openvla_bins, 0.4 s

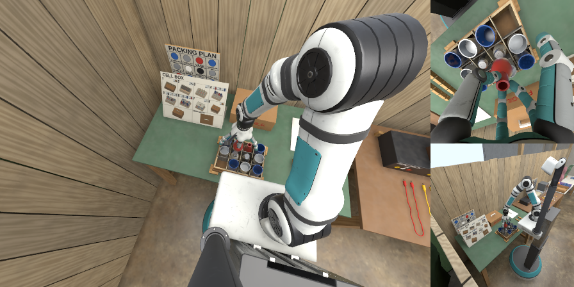R 123 -14 837, 1 42 91, 18 -89 42, 19, tips 0 -17 147, 89 -29 145, 11 15 147, -11 14 146, -89 -29 145. Base. Camera 965, 0 -43 -90

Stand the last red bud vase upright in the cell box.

77 165 115 127 143 161 8 128 128 128 128 128 128 128 128 128 128 128 128 128 128 128 128 128 128
